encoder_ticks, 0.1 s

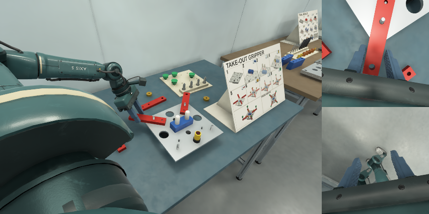R joints 98 97 -94 124 -89 93 -110, 309 -421 167, 0 0 -100, -68 -73 0, 60. L joints 67 105 -90 105 -67 54 -64, 321 486 78, 25 -32 -91, -79 -61 0, 38. Torso joints 406. Base. Head 50 40. Camera 84 65 524, 49 59 -64, 76 -64 0
3160,3150,974,3458,1034,3108,795,60,2807,3242,1027,3242,1291,2666,1320,38,406,0,0,2048,2616,2503

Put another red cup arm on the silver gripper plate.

3160,3150,974,3458,1034,3108,795,60,2809,3247,1038,3246,1292,2678,1325,48,406,0,0,2048,2616,2503
